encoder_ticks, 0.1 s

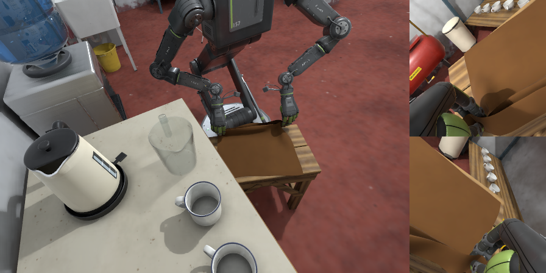R joints -27 33 -40 116 -34 -68 87, 215 -205 526, 0 1 -100, 90 -44 0, 0, tips 14 45 121, 20 59 126, 4 55 125, -12 49 122, -28 51 109. L joints 50 35 -118 104 -9 -57 100, 328 102 525, 1 1 -100, -95 33 -1, 0, tips 13 -48 121, 24 -57 127, 4 -57 127, -13 -48 122, -27 -49 110. Torso joints 312. Camera 898 -523 1375, -62 20 -76, 43 90 -12
1738,2419,1598,3363,1664,1278,3040,0,14,45,121,20,59,126,4,55,125,-12,49,122,-28,51,109,2613,2452,710,3236,1950,1401,3191,0,13,-48,121,24,-57,127,4,-57,127,-13,-48,122,-27,-49,110,312

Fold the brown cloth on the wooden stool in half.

1736,2413,1592,3357,1653,1282,3042,0,20,72,106,20,34,115,4,45,120,-12,49,122,-28,51,109,2602,2463,708,3243,1932,1399,3197,0,20,-75,105,19,-32,115,5,-43,120,-13,-48,122,-27,-49,110,312
